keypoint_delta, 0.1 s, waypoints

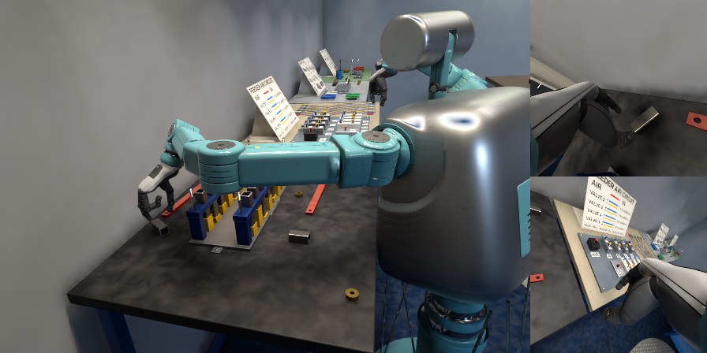R 408 280 1304, 0 100 -1, -25 1 97, 28, tips 15 17 124, 15 76 126, 6 44 74. L -327 429 816, 0 100 1, 78 -1 63, 28, tips 16 -17 124, 15 -77 125, 6 -43 74. Base. Camera 502, -3 39 92, 100 8 0

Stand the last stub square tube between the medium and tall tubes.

R499500499500500506503500497t500500500i500500500m500500500 L497515504494500495503500503t500495500i501505499m500500499 B500500500
